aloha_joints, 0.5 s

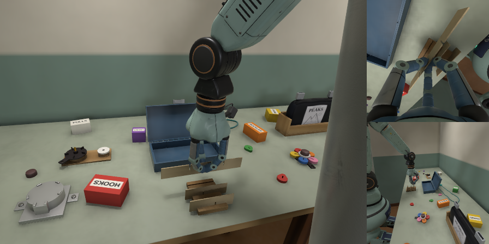R joints -23 -3 134 -7 39 -148, 274 120 69, 0 0 -100, -100 6 0, 0, tips 0 -8 146, 5 3 145, -5 3 145. Torso joints 155. Base. Camera -95 313 386, 84 -31 -44, -33 -94 4
[-0.403, -0.050, 2.335, -0.126, 0.675, -2.584, 0.00, 0.000, -0.008, 0.146, 0.005, 0.003, 0.145, -0.005, 0.003, 0.145, 0.155, 0.000, 0.000, 0.000]

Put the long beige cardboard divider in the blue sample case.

[-0.408, -0.049, 2.321, -0.136, 0.694, -2.529, 0.28, 0.000, 0.020, 0.125, -0.028, -0.016, 0.112, 0.028, -0.016, 0.112, 0.155, 0.000, 0.000, 0.000]
